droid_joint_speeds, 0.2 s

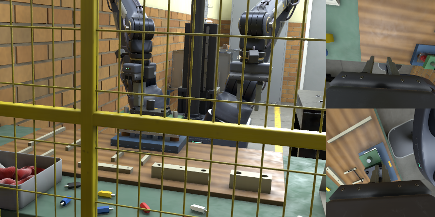R joints -36 17 -10 111 -17 63 144, 367 -97 139, 0 0 -100, -95 33 0, 8. L joints -6 11 0 102 -21 70 14, 414 239 165, 0 0 -100, 0 -100 0, 37. Torso joints 480. Base. Camera 1566 296 376, -95 -25 -20, -26 96 4

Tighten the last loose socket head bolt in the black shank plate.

[-0.03, -0.01, -0.02, 0.00, 0.00, 0.01, 0.23, 0.79, 0.00, 0.00, 0.00, 0.00, 0.00, 0.00, 0.00, 0.67, 0.000, 0.000, 0.000, 0.00]
